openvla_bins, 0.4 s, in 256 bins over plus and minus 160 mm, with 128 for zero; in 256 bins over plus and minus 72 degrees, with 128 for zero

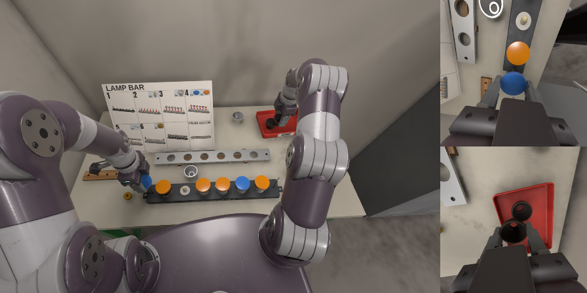R 268 -124 863, 1 50 87, -12 -86 50, 51. L -261 118 655, 0 56 83, 5 83 -56, 52. Base. Camera 744, 0 -56 -83

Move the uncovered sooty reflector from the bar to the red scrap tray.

154 125 160 126 128 127 110 128 128 128 128 128 128 115 128 128 128
